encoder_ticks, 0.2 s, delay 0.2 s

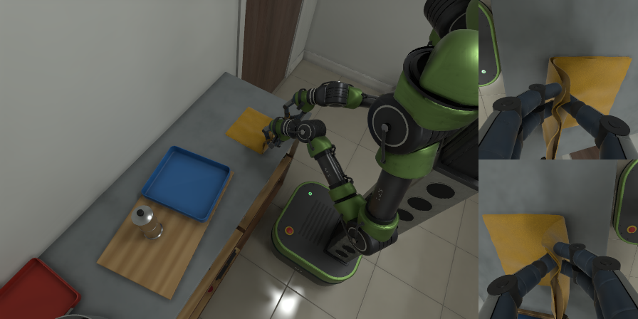R joints -36 -25 130 -32 -55 -135, 391 -67 96, 31 12 -94, -95 0 -31, 0, tips 0 -7 146, 12 3 147, -12 5 147. L joints -33 -25 130 -29 -53 -139, 398 78 96, 31 -12 -94, 95 0 32, 0, tips 0 8 146, 12 -5 147, -12 -5 147. Torso joints 606. Base. Camera 184 694 978, 26 -45 -85, -84 -55 4
1635,1762,3526,1683,1426,506,0,0,-7,146,12,3,147,-12,5,147,1676,1761,3527,1720,1449,463,0,0,8,146,12,-5,147,-12,-5,147,606,0,0,2048

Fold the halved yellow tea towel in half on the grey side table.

1741,1894,3507,1863,1273,329,0,0,21,128,12,-20,134,-12,-17,135,1765,1889,3504,1884,1290,303,0,0,-21,129,12,17,135,-12,18,135,606,0,0,2048
